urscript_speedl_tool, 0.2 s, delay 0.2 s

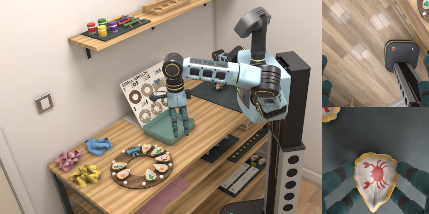R 276 1194 2143, 1 100 0, 86 -1 -52, 46, tips 19 -30 131, 19 32 131, -19 25 131, -19 -25 130. L -11 717 1048, 0 100 0, -9 0 100, 112, tips 19 66 131, 19 -66 131, -19 -66 131, -19 66 131. Base. Camera 1242, -5 53 85, 99 10 0

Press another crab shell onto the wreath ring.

speedl(in_tool([-0.185, -0.048, -0.087, 0.01, 0.02, -0.48]), a=5) # right
rq_move(183) # right
set_thumb([0.000, 0.000, 0.000]) # right
set_index([0.000, 0.000, 0.000]) # right
set_middle([0.000, 0.000, 0.000]) # right
set_ring([0.000, 0.000, 0.000]) # right
speedl(in_tool([-0.002, 0.000, -0.001, 0.00, 0.00, 0.00]), a=5) # left
rq_move(0) # left
set_thumb([0.000, 0.000, 0.000]) # left
set_index([0.000, 0.000, 0.000]) # left
set_middle([0.000, 0.000, 0.000]) # left
set_ring([0.000, 0.000, 0.000]) # left
set_base([0.000, 0.000, 0.00])
